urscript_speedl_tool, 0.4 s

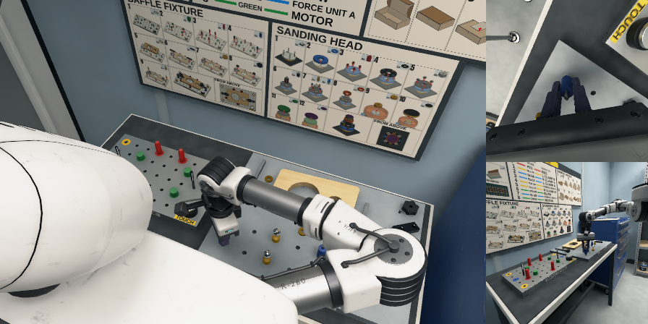R -53 828 510, 0 100 0, -38 0 93, 19. Base. Camera 887, 0 74 67, 100 0 0

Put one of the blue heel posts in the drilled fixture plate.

speedl(in_tool([0.010, 0.027, -0.182, 0.00, 0.00, 0.00]), a=5)
rq_move(236)
set_base([0.000, 0.000, 0.000])
